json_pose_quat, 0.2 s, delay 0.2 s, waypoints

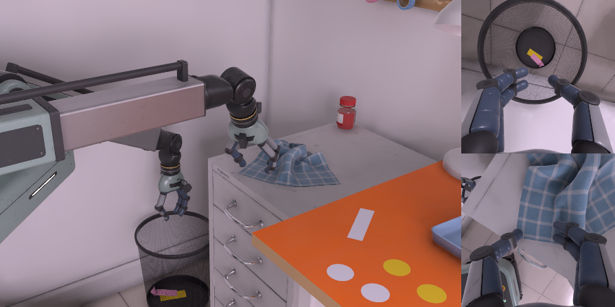R 530 440 694, 12 39 -91, 99 -14 6, 48, tips 0 -33 145, 12 31 146, -12 31 146. L 236 682 368, 0 0 -100, -54 -84 0, 31, tips 0 25 145, 12 -23 146, -12 -23 146. Camera 700 -689 1271, -18 88 -44, 98 20 0
{"right": {"position": [0.530, 0.440, 0.694], "rotation": [0.111, -0.734, -0.646, -0.176], "gripper": 0.048, "thumb": [0.000, -0.033, 0.145], "index": [0.012, 0.031, 0.146], "middle": [-0.012, 0.031, 0.146]}, "left": {"position": [0.236, 0.682, 0.368], "rotation": [0.001, 0.960, -0.281, -0.002], "gripper": 0.031, "thumb": [0.000, 0.025, 0.145], "index": [0.012, -0.023, 0.146], "middle": [-0.012, -0.023, 0.146]}}

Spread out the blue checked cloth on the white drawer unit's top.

{"right": {"position": [0.530, 0.440, 0.680], "rotation": [0.111, -0.735, -0.646, -0.176], "index": [0.012, 0.032, 0.146], "middle": [-0.012, 0.032, 0.146]}, "left": {"thumb": [0.000, 0.025, 0.146], "index": [0.012, -0.022, 0.147], "middle": [-0.012, -0.024, 0.146]}}
